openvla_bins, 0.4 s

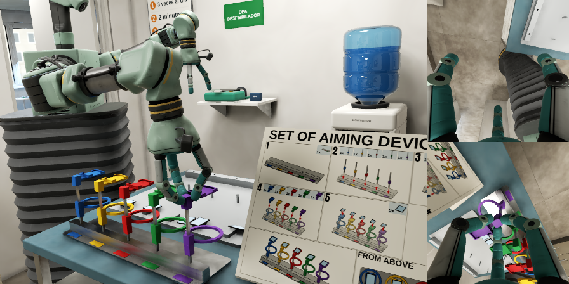R -52 98 698, 19 95 23, -97 14 18, 15, tips 0 -17 146, 12 7 145, -13 7 145. L -85 -202 1425, 6 98 21, 6 21 -98, 142, tips 0 82 147, 71 -41 147, -71 -41 147. Base. Camera 407, -6 -98 -21

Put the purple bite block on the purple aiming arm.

129 131 128 128 125 129 0 128 128 128 128 128 128 128 128 128 128 128 128 128 128 128 255 128 128 128 128 128 128 128 128 128 128 128 128
